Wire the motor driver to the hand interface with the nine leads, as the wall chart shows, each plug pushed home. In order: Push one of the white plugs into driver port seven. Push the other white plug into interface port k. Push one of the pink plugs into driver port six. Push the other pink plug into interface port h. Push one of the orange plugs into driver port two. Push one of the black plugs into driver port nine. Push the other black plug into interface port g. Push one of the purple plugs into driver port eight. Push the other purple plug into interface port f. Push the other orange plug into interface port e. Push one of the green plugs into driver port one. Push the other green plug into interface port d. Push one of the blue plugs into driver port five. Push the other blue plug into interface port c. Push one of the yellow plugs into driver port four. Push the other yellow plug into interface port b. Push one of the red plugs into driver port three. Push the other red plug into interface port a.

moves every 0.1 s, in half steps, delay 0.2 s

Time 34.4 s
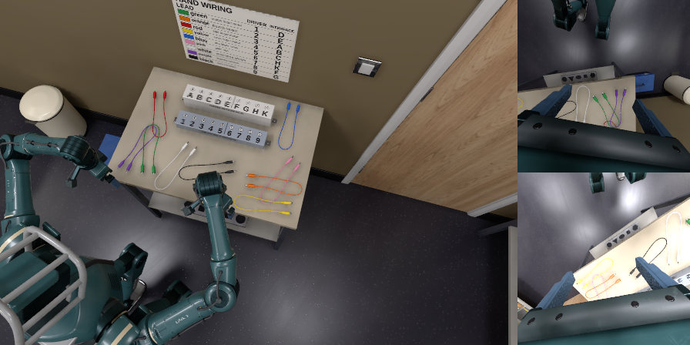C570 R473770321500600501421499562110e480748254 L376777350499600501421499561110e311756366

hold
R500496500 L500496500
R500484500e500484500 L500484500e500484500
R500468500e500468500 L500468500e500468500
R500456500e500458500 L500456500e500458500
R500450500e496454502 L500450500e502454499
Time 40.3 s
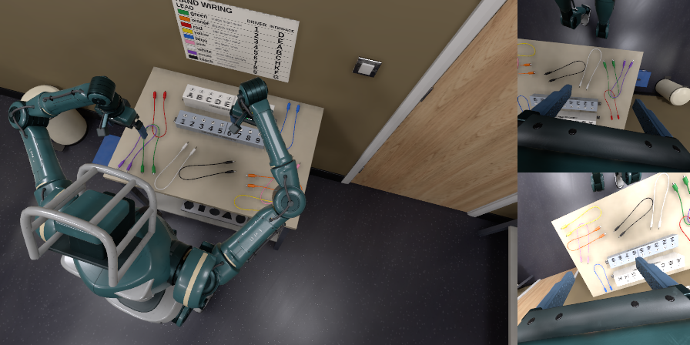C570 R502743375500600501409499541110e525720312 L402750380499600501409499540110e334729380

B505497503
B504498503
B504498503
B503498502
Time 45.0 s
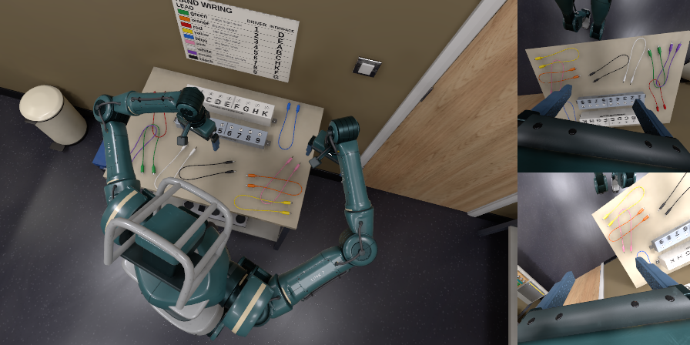C570 R562743343500600501420499561110e568720280 L465750370499600501420499560110e395729385

B506478448
B505484460
B504490476
B502496490
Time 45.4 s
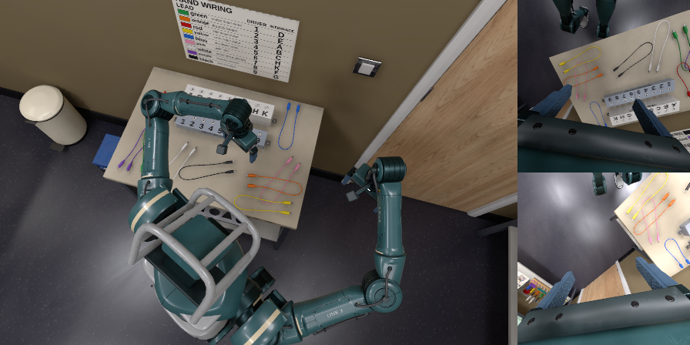C570 R585743318500600501432499574110e580720253 L494750362499600502432498573110e429729389

hold
hold
hold
hold
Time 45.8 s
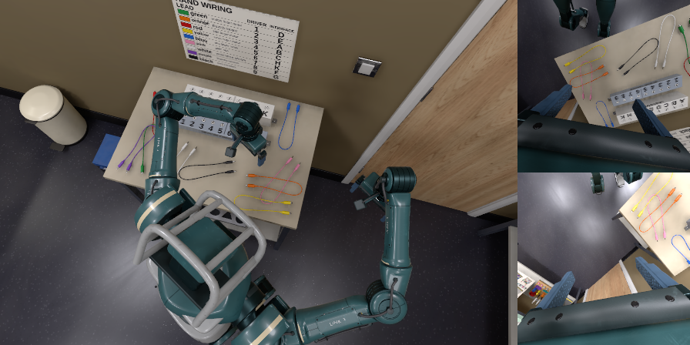C570 R587743314500600501434499576110e582720246 L498750360500600501434499575110e437729389

R502512492503500496500e505498479 L498514517504514498496e480504502
R501524486506500494500e508498461 L491528534506530494492e460506502
R501528481506500494500e507498455 L489534538506536494500e453508501
R504528482506500494500e505496456 L489534538506534494497e453506498
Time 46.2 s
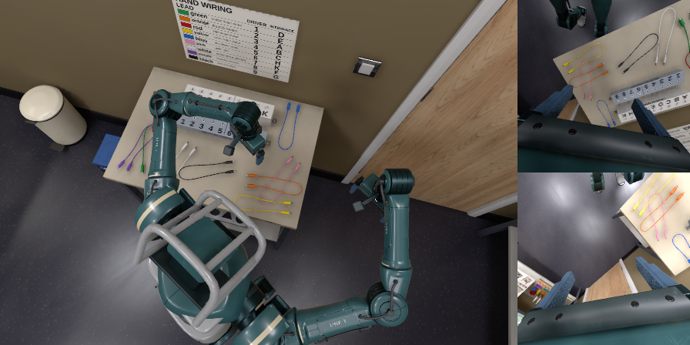C570 R588744313502600502435499576110e582720245 L497752363501600503440498580102e436729389

R506530481507500492500 L489534538509534495500e455506497
R506530481507500492500 L490530535509534495496e459506495
R506530481506500494500 L489530534509534495500
R504530482506500494500 L487530535510534497496
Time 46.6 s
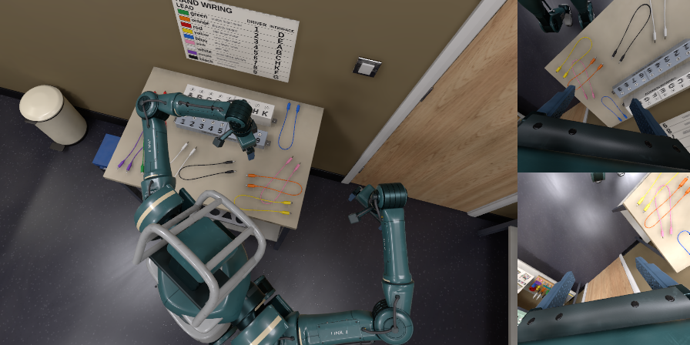C570 R588751309508599507434499575110e584720235 L495759371506600508463495593095e425730389

R503530485505500493500 L486530533510534497500
R504530482505500493500 L485530531510534497496
R504528482506500494500 L484532529511534499500
R504528482506500494500 L483530528512534498497
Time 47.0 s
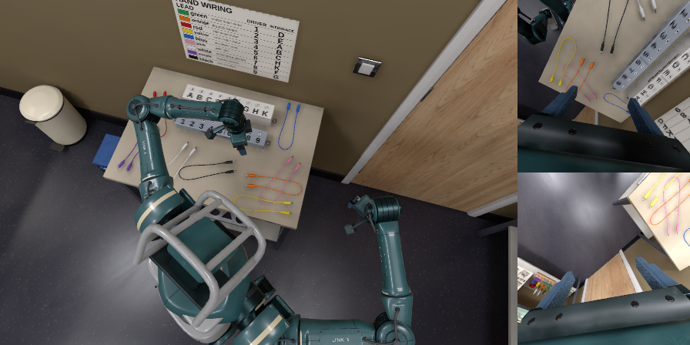C570 R589758305513598512434499575110e585724228 L492766378512599512489489599087e417735388

R506530481505500493500 L483530528512534498500
R504530482507500492500 L482530526512534500496
R504530482506500494500 L481528524512534500500
R504528482506500494500 L479528521513534499497
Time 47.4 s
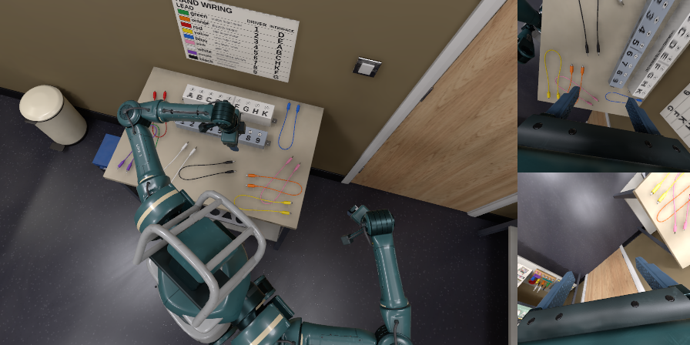C570 R590764301518597517434499575110e586728220 L488773385517597517515480597080e409739386

R504528482506500494500e497510465 L478528519514532501500
R504530482505500493500 L477528517514532501496
R504530482505500493500 L477526517514532501500
R502530483508500493500 L476528515515532503497
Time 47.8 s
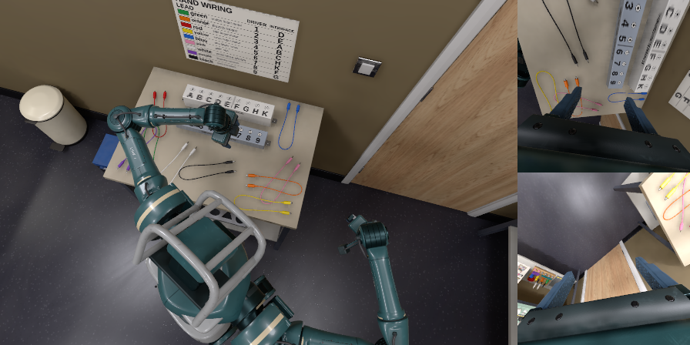C570 R591770297523595521434499575110e586732213 L484779389521595522539471588073e400742383

R504528482508500493500 L476526511515532503500
R504530482505500493500 L475526509515532503497
R504528482505500493500 L474526510515532503500
R504530482506500494500 L473526508516532505496
